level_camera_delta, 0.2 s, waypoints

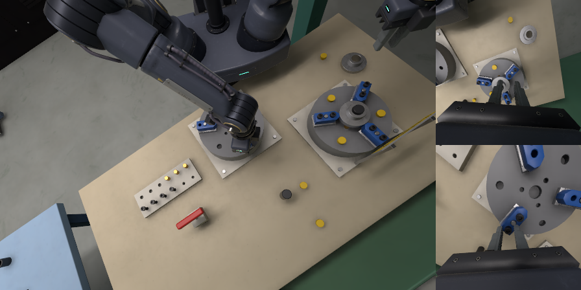R -30 631 201, 0 100 1, 20 -1 98, 24. L 327 471 383, -1 100 0, 99 1 13, 24. Base. Camera 763, -18 94 29, 98 19 0

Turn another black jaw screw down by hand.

R501501500500439500500 L500500500500500500501 B500500500
